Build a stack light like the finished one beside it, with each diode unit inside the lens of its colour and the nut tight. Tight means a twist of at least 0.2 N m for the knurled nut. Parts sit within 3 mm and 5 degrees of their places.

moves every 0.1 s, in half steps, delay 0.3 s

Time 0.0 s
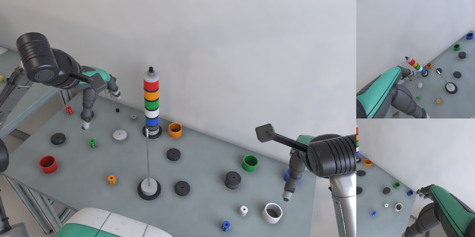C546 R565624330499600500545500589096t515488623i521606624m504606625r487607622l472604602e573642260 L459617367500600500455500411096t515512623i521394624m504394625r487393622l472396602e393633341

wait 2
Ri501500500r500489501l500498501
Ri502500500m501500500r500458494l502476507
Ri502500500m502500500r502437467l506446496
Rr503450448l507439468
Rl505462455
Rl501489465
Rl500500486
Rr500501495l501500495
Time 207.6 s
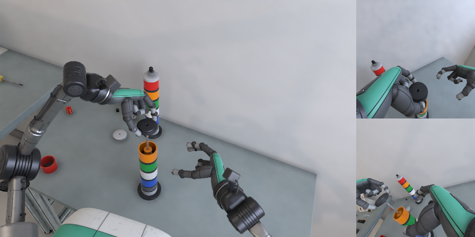C546 R510654359415531542545501589077t515501625i524593625m506592625r490540566l479539559e586672252 L484639376540587471440501420034t515487624i515421625m507455563r490457556l478459551e397664360

hold
L500506500
L498512499
L498520499t499491500
L501524498
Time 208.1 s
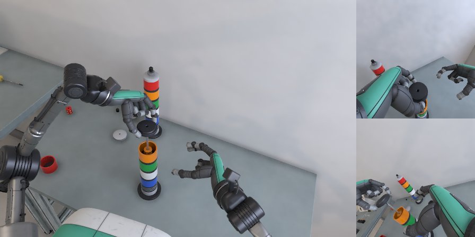C546 R510654359415531542545501589077t515501625i524593625m506592625r490540566l479539559e586672252 L484640376540587471440501420034t515487624i515421625m507455563r490457556l478459551e396664360

L500534500
L500540500t501490499
L500544500
L500542500
L498540499
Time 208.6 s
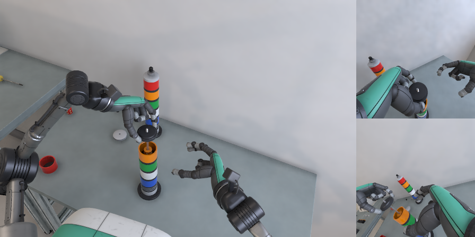C546 R510654359415531542545501589077t515501625i524593625m506592625r490540566l479539559e586672252 L484646376540587471440501420034t513487625i515421625m507455563r490457556l478459551e394668360

L498534499
L500528500
L500520500
L498512499
L498506499
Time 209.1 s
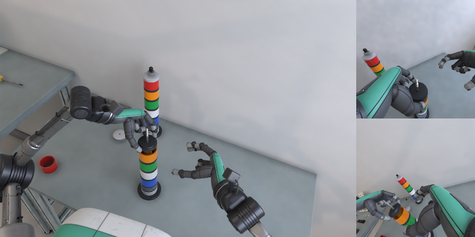C546 R510654359415531542545501589077t515501625i524593625m506592625r490540566l479539559e586672252 L484657376540587471440501420034t514487624i515421625m507455563r490457556l478459551e389674359

hold
hold
hold
Lt501495500i501504500
Lt499500500i500501500
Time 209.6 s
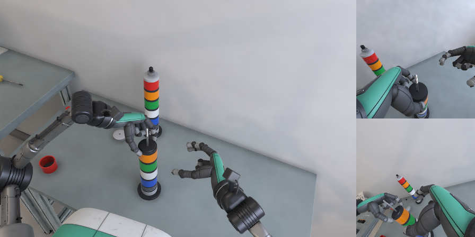C546 R510654359415531542545501589077t515501625i524593625m506592625r490540566l479539559e586672252 L484660376540587471440501420035t514487624i515420625m507455563r490457556l478459551e387676359

Lt500501500i500499500
Lt500502500i500498500
Lt500502500i500498500
Lt500503500i500497500
Lt501507500i500492500m500501504r500502504l500501503
Lt501508500i500491500m500501506r500501503
Lm500500506r500502507l501502506
Lm500500506r500501504l501501503
Lm500500505r500500504
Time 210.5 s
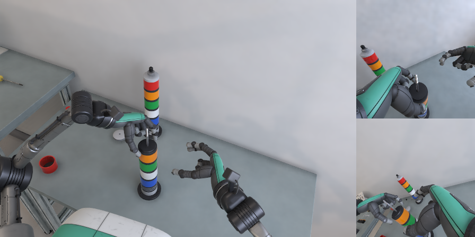C546 R510654359415531542545501589077t515501625i524593625m506592625r490540566l479539559e586672252 L484660376540587471440501420040t514491624i515417625m507455563r490457556l478459551e387676359

Lm500501504r500500502l500500502
Lr500500502
Lr500500502
Lr500500502l500500502
Lr500501501
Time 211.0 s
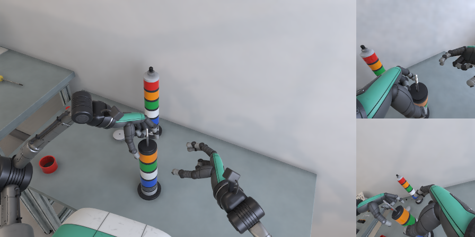C546 R510654359415531542545501589077t515501625i524593625m506592625r490540566l479539559e586672252 L484660376540587471440501420051t514498624i515409625m507456573r490459564l479461557e387676359

Lr500501501
L493498503
L481496512
L467494524e480496490
L456494534
L447494543500494500500
L438498549500486500500
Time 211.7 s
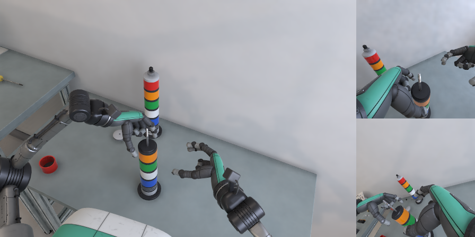C546 R510654359415531542545501589077t515501625i524593625m506592625r490540566l479539559e586672252 L482660377540587471440501420050t514498624i515409625m507457574r490460566l478461559e386676359

L435504554500478500500
L436512553500472500500
L439514552500468500500
L439512555500464500500
L439512555500464500500t501495500i500506500
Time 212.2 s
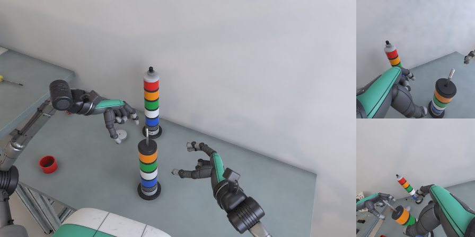C546 R510654359415531542545501589077t515501625i524593625m506592625r490540566l479539559e586672252 L467660391544586475450501414050t514498624i515409625m507457574r490460566l478461559e379677355

L442516554500466500500t501489500i500512500
L443518552500466500500t500489500i500513500e474498477
L441518551500466500500t500489500i500506500
L441516551502466501500t500497500i500505500
L442520554502464501500t500498500
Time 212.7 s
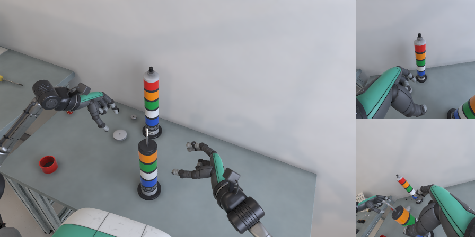C546 R510654359415531542545501589077t515501625i524593625m506592625r490540566l479539559e586672252 L452664406550586489479500402039t515491625i515417625m507457574r490460566l478461559e370678349

L444518555500464500500t500498500i500503500
L444520550500466500500t500501500i500501500
L444518550500466500500t500496499i500505499r500500499
L442518554501464498500t500498500i500501500r499500500
L442522558501464498500t500496500i500503500r500500499
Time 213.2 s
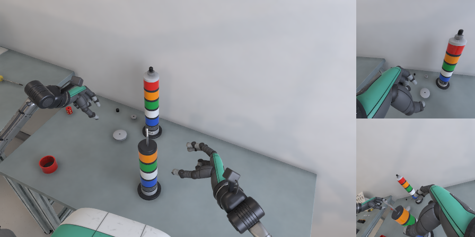C546 R510654359415531542545501589077t515501625i524593625m506592625r490540566l479539559e586672252 L437669421551586505510500401028t515484625i515424625m507457574r490460566l478461559e366678345

L441528560502466501500t500499500i500498500r500500501
L441530560501466503500i500498500
L441530560502464501500
L441532560500464500500e510500511
L440534562500466500500
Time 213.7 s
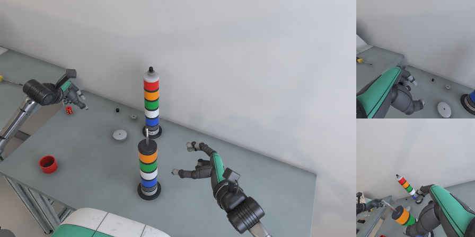C546 R510654359415531542545501589077t515501625i524593625m506592625r490540566l479539559e586672252 L421675437547586521540500408024t515481624i515426625m507457574r490460566l478461559e365679345

L439534563502466501500r500500499
L440532565502464501500
L441536560502464501500
L443540557502464501500
L451548547502472501500
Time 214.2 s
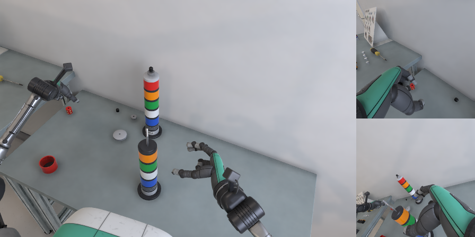C546 R510654359415531543545501589077t515501625i524593625m506592625r490540566l479539559e586673252 L405684454538586534567500425025t515481624i515425625m507457574r490460566l478461559e369680349

L466554533502484501500
L480554518
L488552509500498500500
L491544504
L495534501
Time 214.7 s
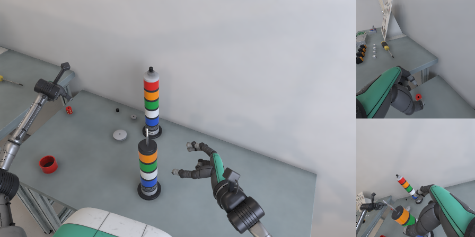C546 R510654359415531542545501589077t515501625i524593625m506592625r490540566l479539559e586673252 L393696467529586542582501443025t515481624i515425625m507457574r490460566l478461559e377682354

L498520499
hold
hold
hold
L499508502
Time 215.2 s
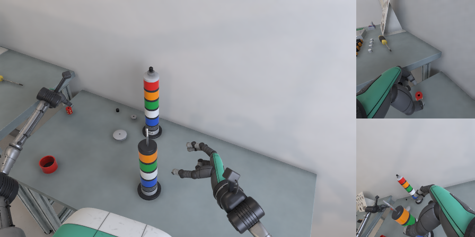C546 R510654359415531542545501589077t515501625i524593625m506592625r490540566l479539559e586673252 L391705468529586542582501443025t515481624i515425625m507457574r490460566l478461559e376686353

L501516503
L502524504
L500526504
L500528504e499502497
L499526502
L499520502
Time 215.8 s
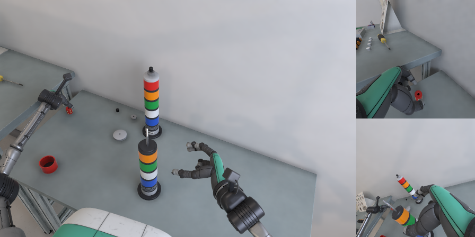C546 R510654359415531542545501589077t515501625i524593625m506592625r490540566l479539559e586673252 L392708468529586542582501443025t515481624i515425625m507457574r490460566l478461559e376687353

L500518500
L500512500
L497506498
hold
hold
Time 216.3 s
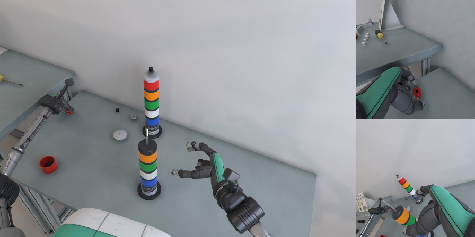C546 R510654359415531542545501589077t515501625i524593625m506592625r490540566l479539559e586672252 L392715469529586542582501443025t515481624i515425625m507457574r490460566l478461559e376688353

hold
Lt500498500i500502500
L500500500t500496500i500504500
Lt500496500i500504500
Lt500496500i500504500
Lt500497500i500504500
Lt500497500i500504500
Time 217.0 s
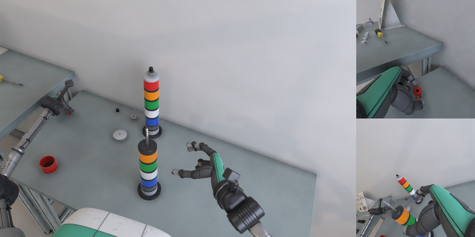C546 R510654359415531542545501589077t515501625i524593625m506592625r490540566l479539559e586672252 L391716469529586542582501443023t515479624i515427625m507457574r490460566l478461559e375688352

Lt500497500i500504500
Lt500496500i500504500
Li500504500
Lt500496500i500504500
Lt499496500i500504500
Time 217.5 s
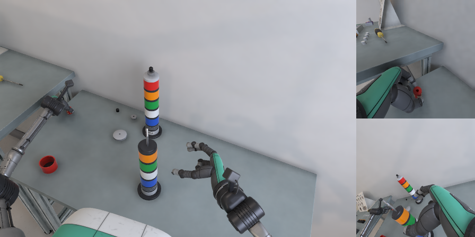C546 R510654359415531542545501589077t515501625i524593625m506592625r490540566l479539559e586672252 L391716469529586542582501443016t515475624i515432625m507457574r490460566l478461559e375688352

Lt500498499i500502499
Lt500494498i501506498m500500498r500500498l501500498
Lt501492498i501508498m500500497r500500497
Li501508498m500500497r500500497l501500497
Lm500500497r500500497
Lm500500497r500500497l500500498
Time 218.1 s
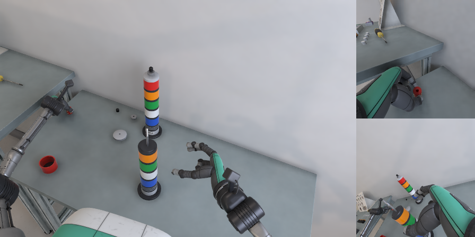C546 R510654359415531542545501589077t515501625i524593625m506592625r490540566l479539559e586672252 L391716469529586542582501443010t515471624i515436625m507457573r490460565l479461559e375688352

Lm500500497r500500497l500500498
hold
Lm500500497r500499497l500499498
L500496500
L500492500m500500497r500499498l500499498
L501488498
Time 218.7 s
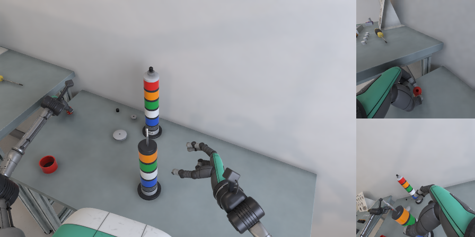C546 R510654359415531542545501589077t515501625i524593625m506592625r490540566l479539559e586672252 L391716469529586542582501443010t515471624i515437625m507456567r490460560l479461554e375688352

L501484498m500499498r500499498l500499498
L498482499
L498480499
L498480499r499498499
L501482498
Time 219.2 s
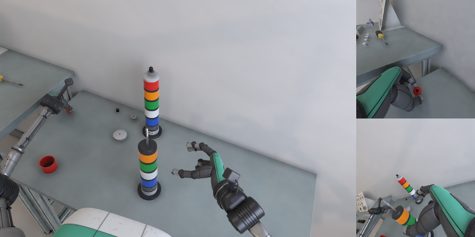C546 R510654359415531542545501589077t515501625i524593625m506592625r490540566l479539559e586672252 L391713469529586542582501443010t515471624i515437625m507456564r490459557l478459551e375688352

L500490500
L500496500
hold
hold
L501490498
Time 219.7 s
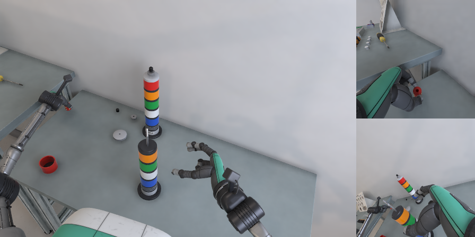C546 R510654359415531542545501589077t515501625i524593625m506592625r490540566l479539559e586672252 L391710469529586542582501443010t515471624i515437625m507455563r490457556l478458551e376687353

L504478498
L509460493
L515446490
L525436478500508500500
L537432466500518500500
L543432456500524500500
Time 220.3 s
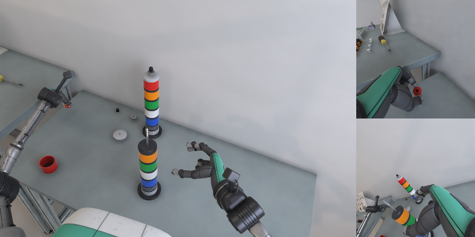C546 R510654359415531542545501589077t515501625i524593625m506592625r490540566l479539559e586672252 L392704468529586542582501443010t515471624i515437625m507455563r490457556l478458551e376686353

L547436449500528500500e474482482
L550438448500530500500
L549438450500532500500
L549436450498532499500
L547436449498530499500
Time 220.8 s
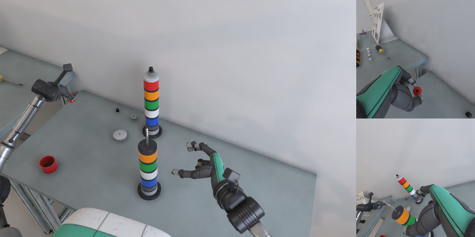C546 R510654359415531542545501589077t515501625i524593625m506592625r490540566l479539559e586672252 L403687458536586537571501429010t515471624i515437625m507455563r490457556l478458551e372682351

L547438449498530499500
L549442450500530500500
L550446451500532500500
L551450449498532499500
L551450449498534499500e507484504
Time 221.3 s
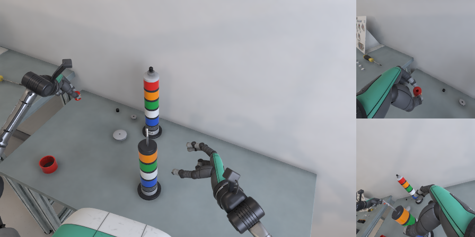C546 R510654359415531542545501589077t515501625i524593625m506592625r490540566l479539559e586672252 L415671444544586526549501413010t515471624i515437625m507455563r490457556l478458551e369679349

L553450450500534500500
L554454449500534500500
L555458447500534500500
L555460447500534500500
L555460447498532499500
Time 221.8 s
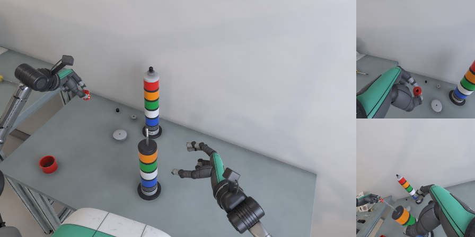C546 R510654359415531542545501589077t515501625i524593625m506592625r490540566l479539559e586672252 L429658430550586512521501402010t515471624i515437625m507455563r490457556l478458551e371675350

L556458445498532499500
L556460445500534500500
L556462445500534500500e525480513
L555464447498534499500
L555464447498534499500
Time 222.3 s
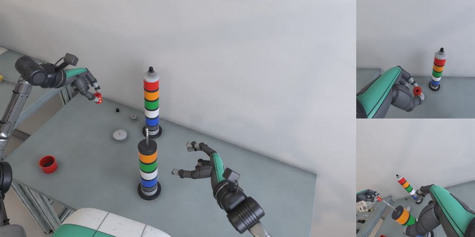C546 R510654359415531542545501589077t515501625i524593625m506592625r490540566l479539559e586672252 L444648415551586496491501400010t515471624i515437625m507455563r490457556l478458551e377672353

L557462448500532500500
L558462446500532500500
L557462443500534500500
L557466443500534500500
L560468443500530500500
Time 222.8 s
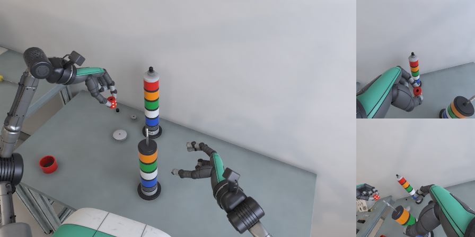C546 R510654359415531542545501589077t515501625i524593625m506592625r490540566l479539559e586672252 L458638400547586481462501407010t515471624i515437625m507455563r490457556l478458551e385667357

L564476443498520499500e538480506
L568484445498510499500
L565490450
L558496458
L540506473
